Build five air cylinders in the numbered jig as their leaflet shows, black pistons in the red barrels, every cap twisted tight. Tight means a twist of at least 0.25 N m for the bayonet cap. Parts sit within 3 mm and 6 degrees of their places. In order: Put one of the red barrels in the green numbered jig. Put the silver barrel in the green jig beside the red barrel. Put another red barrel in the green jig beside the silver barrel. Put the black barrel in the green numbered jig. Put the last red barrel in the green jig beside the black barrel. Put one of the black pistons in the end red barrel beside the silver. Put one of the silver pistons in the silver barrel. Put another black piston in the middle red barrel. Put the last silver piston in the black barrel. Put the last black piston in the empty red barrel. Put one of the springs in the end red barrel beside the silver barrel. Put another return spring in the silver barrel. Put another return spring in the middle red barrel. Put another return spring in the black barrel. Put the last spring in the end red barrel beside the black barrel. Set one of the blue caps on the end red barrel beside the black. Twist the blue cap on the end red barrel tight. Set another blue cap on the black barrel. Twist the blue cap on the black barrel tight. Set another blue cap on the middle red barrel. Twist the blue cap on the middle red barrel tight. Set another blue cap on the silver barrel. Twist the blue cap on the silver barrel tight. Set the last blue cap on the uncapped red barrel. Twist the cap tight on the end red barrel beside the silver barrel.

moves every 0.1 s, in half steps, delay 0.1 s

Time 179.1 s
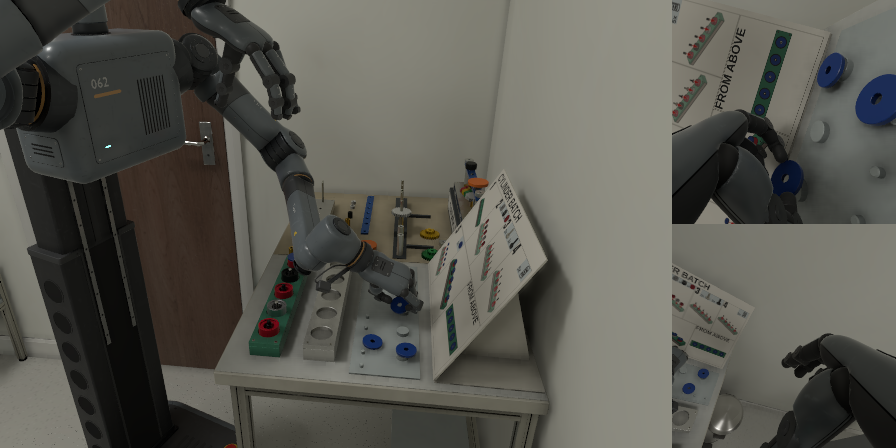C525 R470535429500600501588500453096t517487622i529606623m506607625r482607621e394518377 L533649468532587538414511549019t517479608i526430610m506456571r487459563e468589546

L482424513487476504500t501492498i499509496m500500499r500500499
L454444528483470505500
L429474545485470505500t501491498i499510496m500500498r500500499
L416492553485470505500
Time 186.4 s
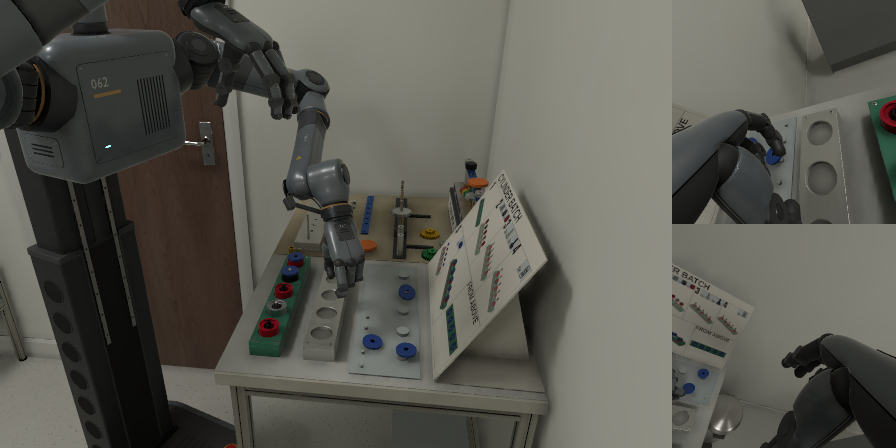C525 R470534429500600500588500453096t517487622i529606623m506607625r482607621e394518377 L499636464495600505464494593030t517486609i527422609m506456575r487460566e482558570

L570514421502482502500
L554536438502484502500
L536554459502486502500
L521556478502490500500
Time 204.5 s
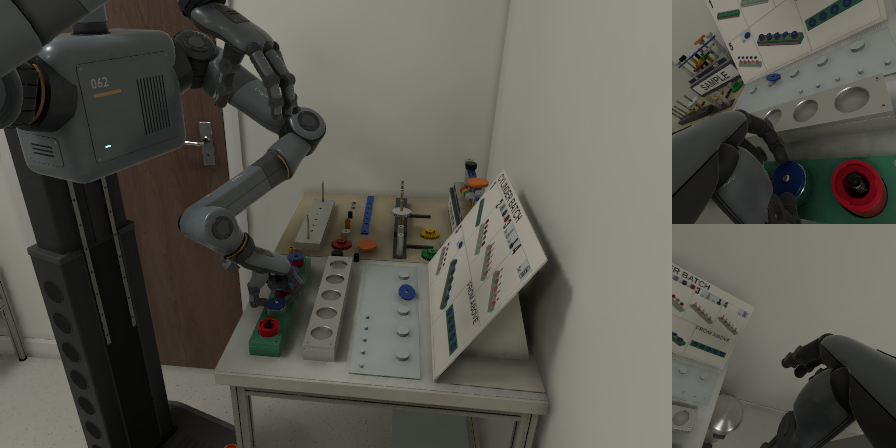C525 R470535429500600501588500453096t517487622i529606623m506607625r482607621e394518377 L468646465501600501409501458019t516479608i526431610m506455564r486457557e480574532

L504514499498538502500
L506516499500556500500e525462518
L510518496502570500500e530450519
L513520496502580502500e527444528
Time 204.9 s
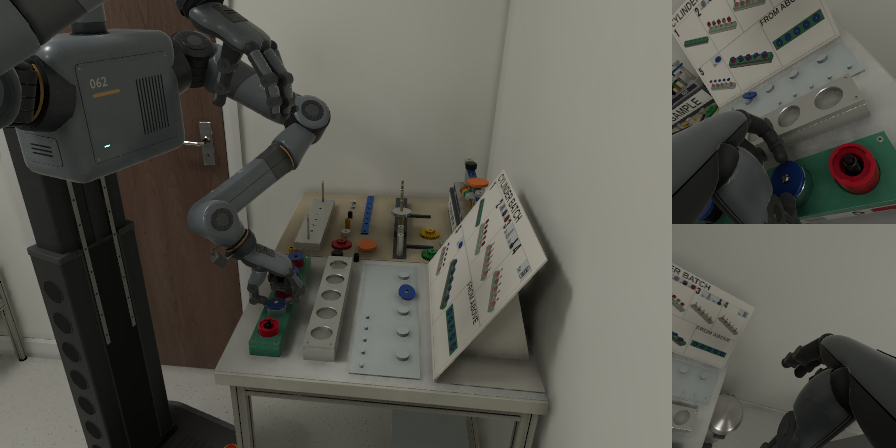C525 R469534430500600500588500453096t517487622i529606623m506607625r482607621e394518377 L468647465501600499401501490019t515479608i526431609m506455564r486457557e484568536

L515520491500582502500e523444530
L514520489500582500500e519446527
L514520485502580498500e514454524
L513520484502578498500e511456518
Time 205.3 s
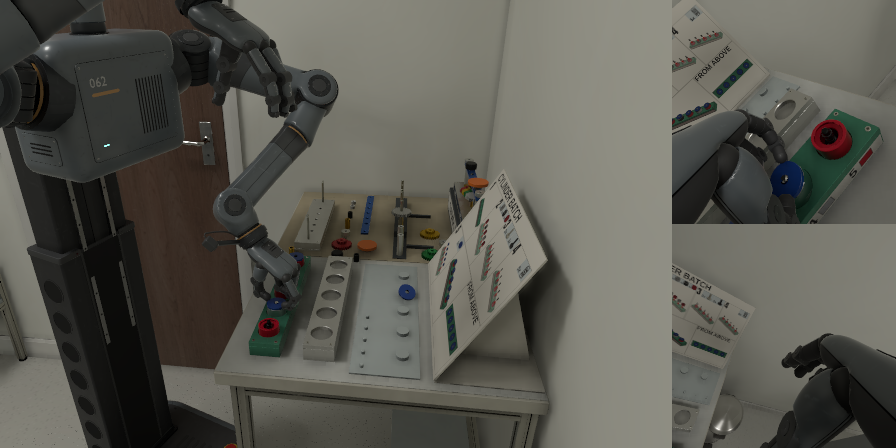C525 R468534430500600500588500453096t517487622i529606623m506607625r482607621e394518377 L468647465500600498410500543020t515480607i526432608m506455564r486457557e490555542

L513520482500576500500e507464515
L511522480500572498500e506468511
L506520477500566498500
L506520477500558498500
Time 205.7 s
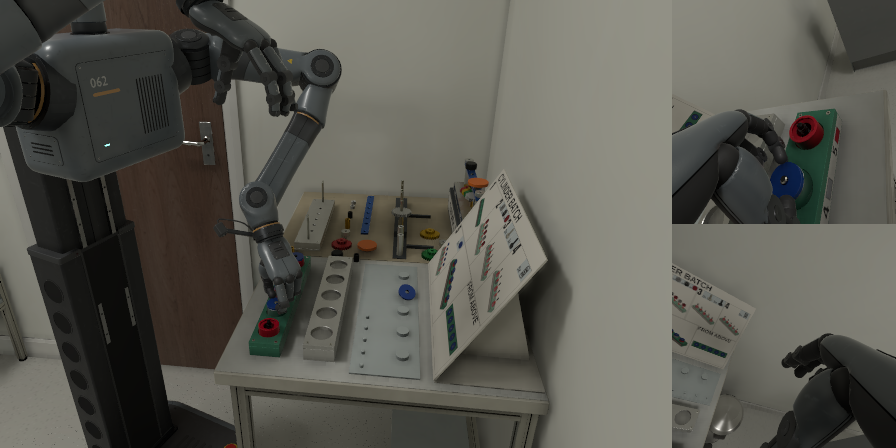C525 R469534431500600500589500454096t517487622i529606623m506607625r482607621e394518377 L469647464499600499451501587020t515481607i526433608m506455564r486457557e492544547

R508504485 L504520477498550498500
R506504485 L502520477498542500500
L502520477498526500500
hold
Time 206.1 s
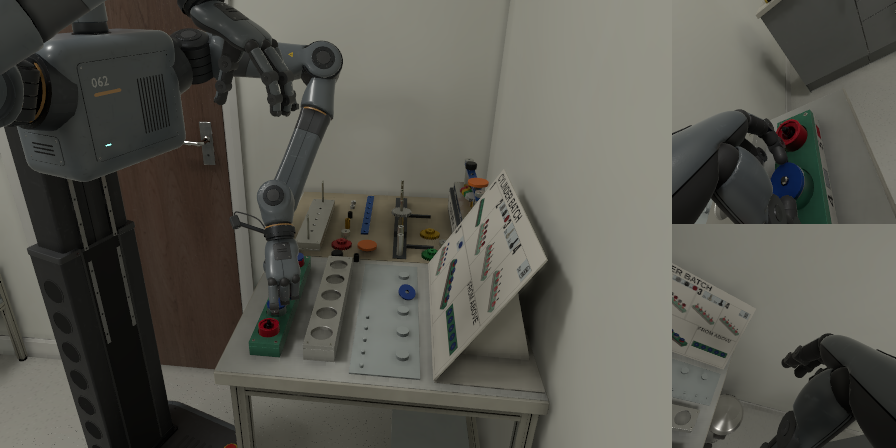C525 R469534431500600500589500453096t517487622i529606623m506607625r482607621e394518377 L468647464499600499479501598021t516482607i526433608m506455564r486457557e492540548

hold
hold
L503510479t501488498i499509497
L503498479t500499500i500501500
L503494479498502498500t500501500i500499500e501496494
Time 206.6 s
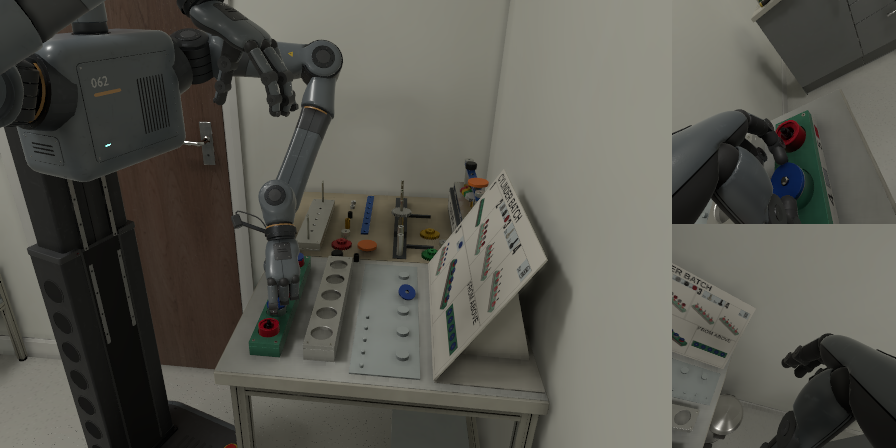C525 R469534431500600500588500453096t517487622i529606623m506607625r482607621e394518376 L468647464499600499483500599021t516482608i526434608m506455564r486457557e492539548

L503494481t500502499i500497500
L502496486t500501499i500496500
R502502498 L503496491t500501500i500496500
L503488495t501503503i501491500m500501504r500501503
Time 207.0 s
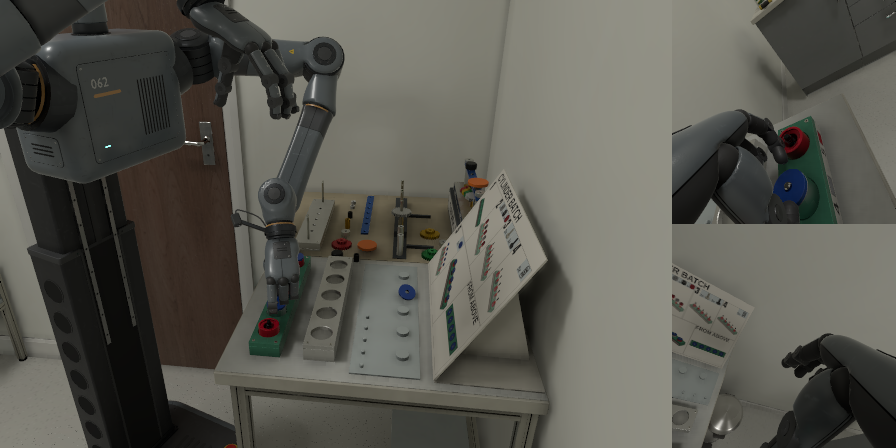C525 R469534429500600500588500453096t517487622i529606623m506607625r482607621e393518376 L469645462499600499484501599026t516486608i526432608m506455564r486457557e493537547

R502502500 L502480498t502503504m500501507r500501505
L502474500t502503504i501494501m500501507r500501505
R500500502 L502472502500496500500t501500500m500500506r500501505
L513474506504484497500t500497497i500499500r500501504
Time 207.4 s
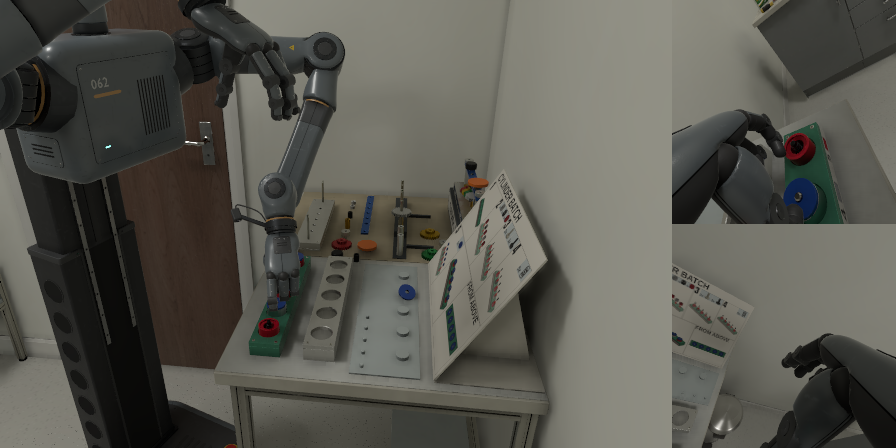C525 R470535429500600501588501453096t517487622i529606623m506607625r482607621e394518377 L469642461499600499484501599032t517489611i527424609m506457569r487458561e493534548

L528476509509472494500t500496496r500501503
L541484513511466494500m500500501r500501502
R500500498 L549494514511464494500e500488502
R498500498 L553500515509464494500e500506514
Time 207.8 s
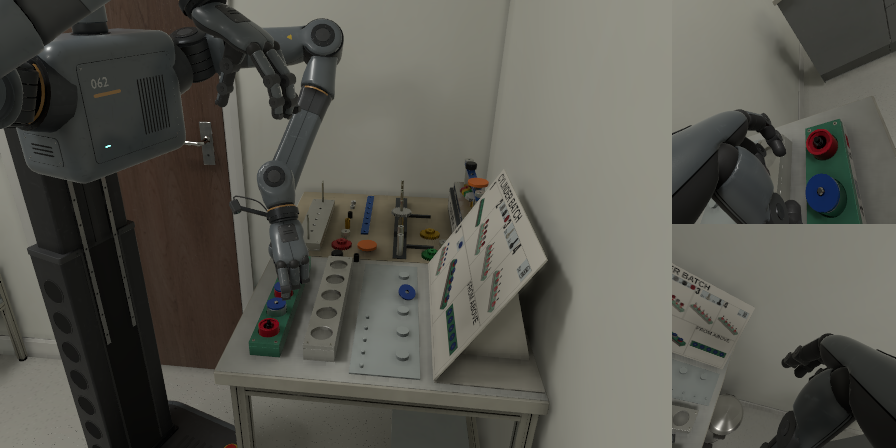C525 R470535429500600501588500453096t517487622i529606623m506607625r482607621e394518377 L475636463502600504466497594030t518486609i527422609m506457574r487459566e493527547

L554502519509466494500e500508510
L554500519511464494500
L554500517511464494500
L555500515509464494500
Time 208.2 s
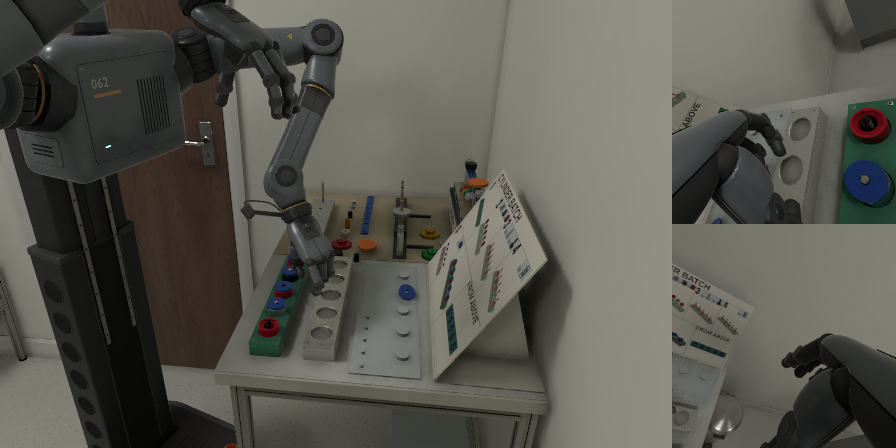C525 R470534429500600500588500453096t517487622i529606623m506607625r482607621e394518377 L487636468504599512442492581030t518486608i527422609m506457574r487460567e492528548

L553502515509466492500
L554502517511466492500
R500500500 L554500517511464494500e502492475
L556500517511464494500e502492473
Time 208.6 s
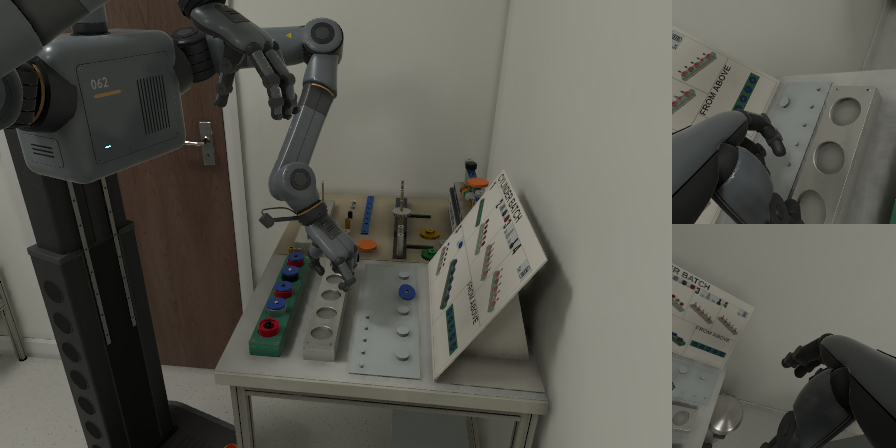C525 R470535429500600501588500453096t517487622i529606623m506607625r482607621e394518377 L499636471504598520422490562030t518486608i527422609m506457574r487460567e493528546

L556500517511464494500e500502478
L554502517509466494500e500502476
L556500517509466494500e500504476
L556500517511464492500e500508478
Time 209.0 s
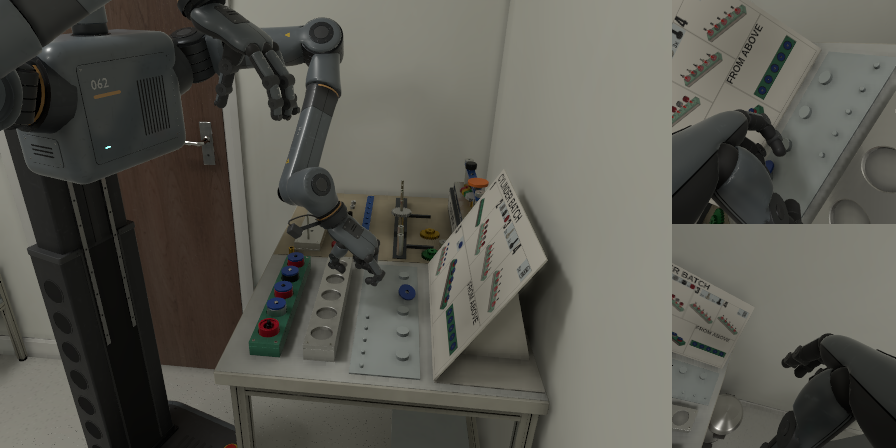C525 R470535429500600501588500453096t517487622i529606623m506607625r482607621e394518377 L511637476501596528408490537030t518486608i527422609m506457574r487460567e493527540

L554502517511464494500e500512476
L556500517509466494500e499512472
L556502517509466494500
L554506517511464494500
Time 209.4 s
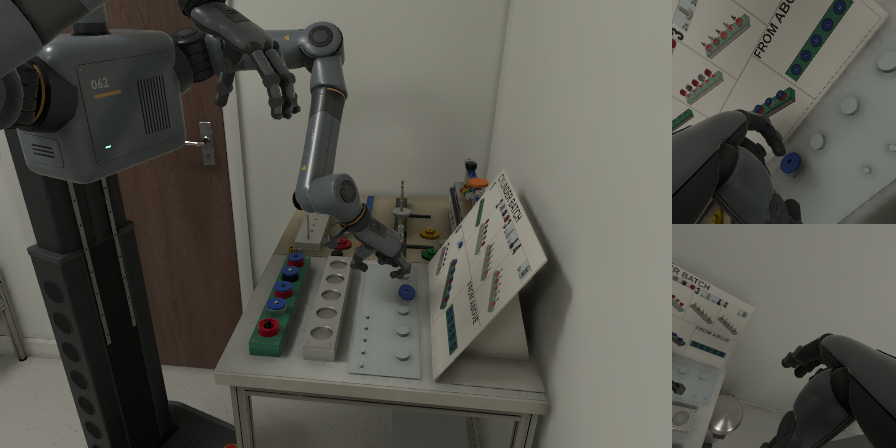C525 R470534429500600501588500453096t517487622i529606623m506607625r482607621e394518377 L524636479496594535401492510030t518486608i527422609m506457574r487460567e493529535

L554510517511464494500
L549522516511466492500
L543534513511466492500
L528542509509464494500
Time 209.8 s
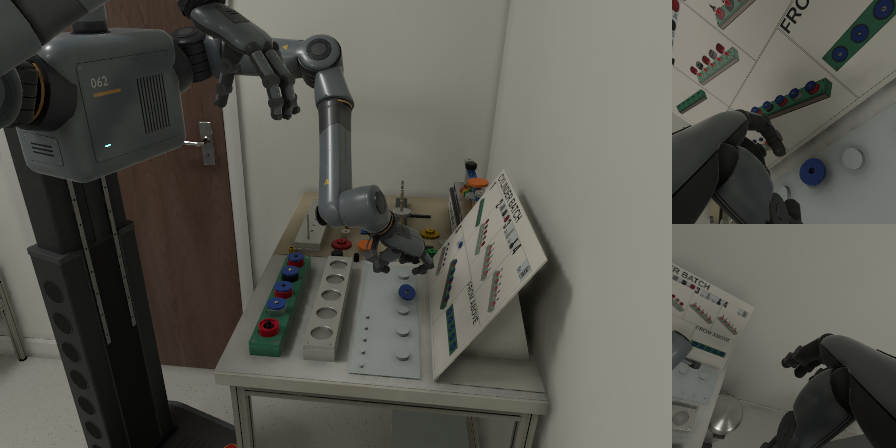C525 R470535429500600500588500453096t517487622i529606623m506607625r482607621e394518376 L535639483490591540402497483030t518486608i527422609m506457574r487460567e492536528

L519540505509464494500
L513534502511466492500
L506526501509468492500
L502512502505480495500
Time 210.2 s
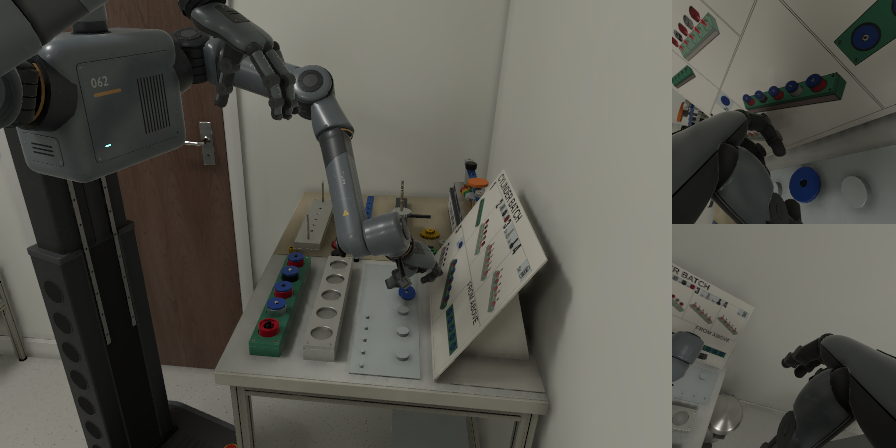C525 R470535429500600500588500453096t517487622i529606623m506607625r482607621e394518376 L540648485482588543410503456030t518486608i527422609m506457574r487460567e486551516

hold
hold
hold
hold
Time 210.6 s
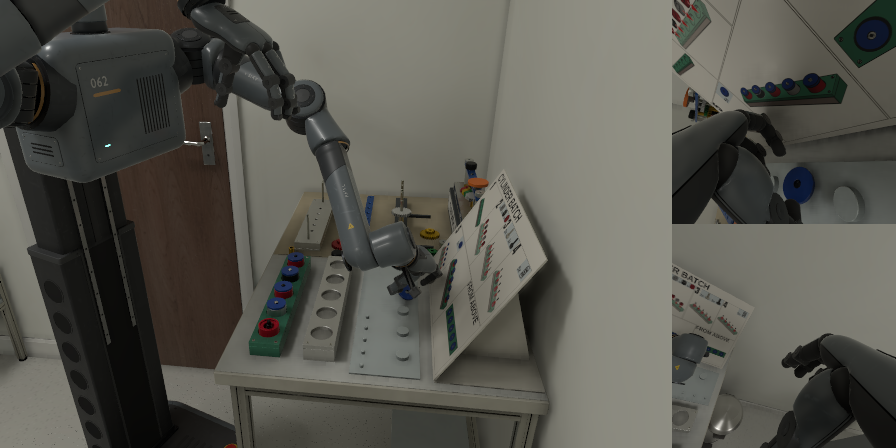C525 R470535429500600501588500453096t517487622i529606623m506607625r482607621e394518376 L540649485480588544415506448030t518486608i527422609m506457574r487460567e483555513

hold
L500512502504500501500
L499520506506500501500
L495522509
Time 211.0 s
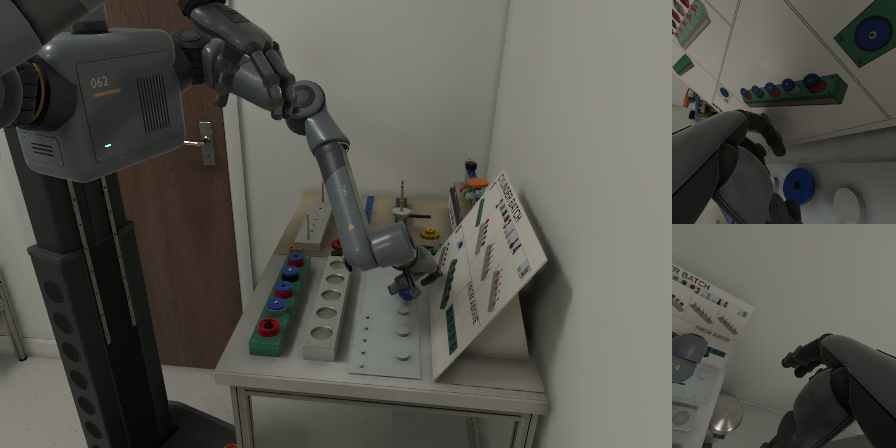C525 R470535429500600501588500453096t517487622i529606623m506607625r482607621e394518376 L540649485480588544414506449030t518486608i527422609m506457574r487460567e483557512

L495516509
L495514509
L499510506
L498506502
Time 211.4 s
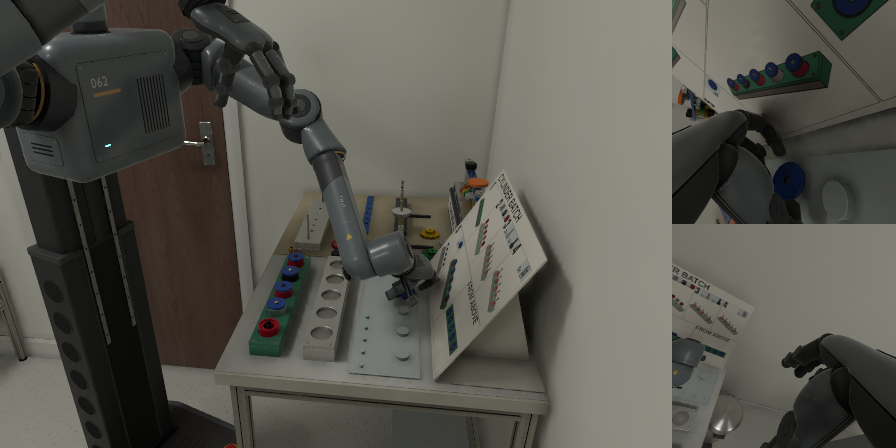C525 R470535429500600501588500453096t517487622i529606623m506607625r482607621e394518376 L539654487480586546414507449030t518486608i527422609m506457574r487460567e481560511

L498502500
hold
hold
hold
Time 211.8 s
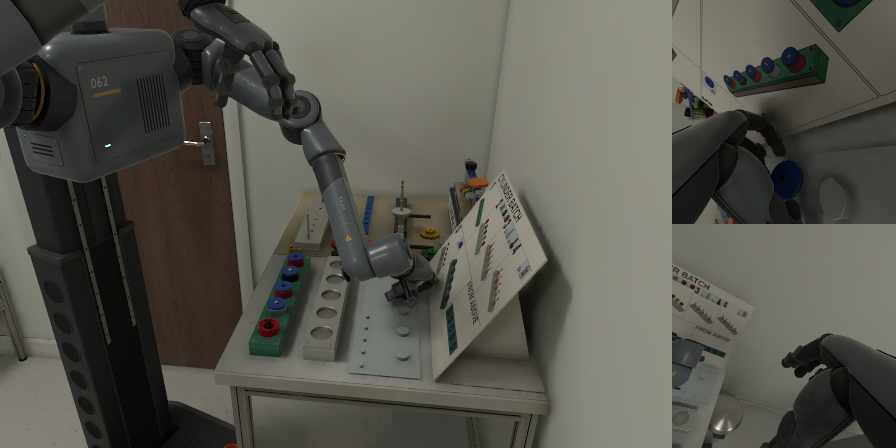C525 R470535429500600501588500453096t517487622i529606623m506607625r482607621e394518376 L539655488480586546414507449030t518486608i527422609m506457574r487460567e481560512

hold
Lt500495499i500505500e503494495
L500498500
Lt500495499i500505500
Lt500496500i500505500
